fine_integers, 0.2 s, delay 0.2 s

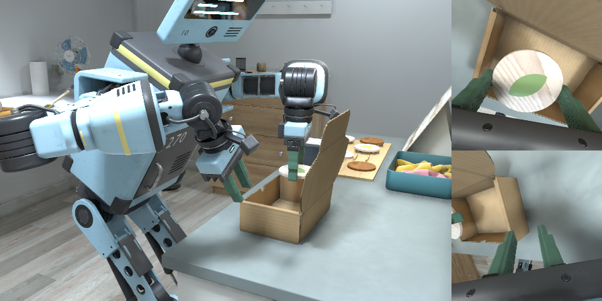R 439 -330 134, 19 45 -87, -5 -88 -47, 30. L 483 -104 117, 0 1 -100, 14 -99 -1, 88. Base. Camera 780 -1100 447, -42 87 -27, 90 44 1
43910,-32984,13420,-26459,1335,-2411,3024,48281,-10377,11730,-31253,-2255,-5,8835,0,0,0

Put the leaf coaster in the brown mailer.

43907,-32949,13450,-26452,1331,-2417,3024,48547,-13317,6657,-31345,-1847,-82,8349,-5,6,1
